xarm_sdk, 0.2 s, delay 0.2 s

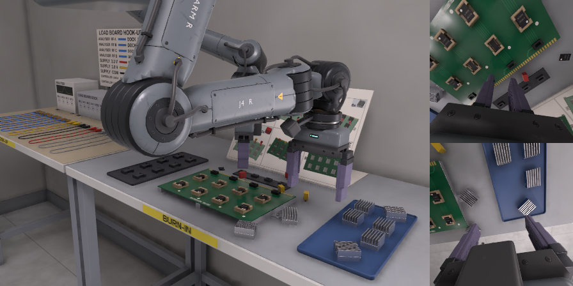R 247 -305 123, 0 0 -100, 0 -100 0, 94. L 379 -17 78, 0 0 -100, 78 62 0, 30. Base. Camera -408 -631 403, 71 65 -26, 68 -74 1
right.set_servo_cartesian([247.0, -304.5, 123.1, -180.0, 0.0, 0.0])
right.set_gripper_position(850)
left.set_servo_cartesian([379.4, -17.0, 77.7, -179.9, 0.0, 128.5])
left.set_gripper_position(274)
base.move(0.0, 0.0, 0.0)

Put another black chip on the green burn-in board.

left.set_servo_cartesian([398.1, 18.4, 77.8, -179.9, 0.1, 111.5])
